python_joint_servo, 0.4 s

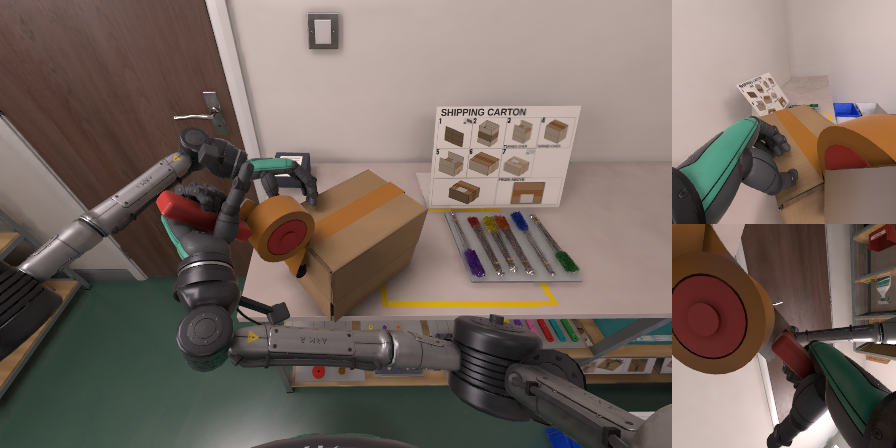R joints 40 0 -82 105 -55 -76 -57, 417 152 1193, 81 -25 53, 50 76 -42, 45, tips 3 -20 118, 21 42 65, 6 38 66, -6 33 62, -13 27 68. L joints 53 35 -50 73 -66 66 145, 513 68 1045, -33 -50 -80, -53 80 -28, 28, tips 16 -25 125, 21 -68 125, 4 -68 125, -12 -69 122, -28 -71 109. Torso joints 373. Base. Head 0 45. Camera 90 -1 1432, 69 0 -72, 0 -100 0
right.servo_j([0.702, -0.005, -1.431, 1.832, -0.968, -1.333, -0.987])
right.gripper.move(0.045)
right.move_thumb(0.003, -0.020, 0.118)
right.move_index(0.021, 0.042, 0.065)
right.move_middle(0.006, 0.038, 0.066)
right.move_ring(-0.006, 0.033, 0.062)
right.move_little(-0.013, 0.027, 0.068)
left.servo_j([0.927, 0.619, -0.878, 1.267, -1.150, 1.160, 2.529])
left.gripper.move(0.028)
left.move_thumb(0.016, -0.025, 0.125)
left.move_index(0.021, -0.068, 0.125)
left.move_middle(0.004, -0.068, 0.125)
left.move_ring(-0.012, -0.069, 0.122)
left.move_little(-0.028, -0.071, 0.109)
torso.move(0.373)
base.move(0.000, 0.000, 0.000)
head.move(0.000, 0.786)

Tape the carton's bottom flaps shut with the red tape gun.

right.servo_j([0.711, -0.055, -1.447, 1.825, -0.949, -1.383, -0.981])
right.gripper.move(0.046)
right.move_thumb(0.002, -0.019, 0.118)
right.move_index(0.021, 0.045, 0.062)
right.move_middle(0.005, 0.039, 0.065)
right.move_ring(-0.008, 0.034, 0.059)
right.move_little(-0.006, 0.029, 0.062)
left.servo_j([0.916, 0.616, -0.881, 1.259, -1.152, 1.158, 2.513])
left.gripper.move(0.045)
left.move_thumb(0.007, -0.008, 0.125)
left.move_ring(-0.013, -0.069, 0.122)
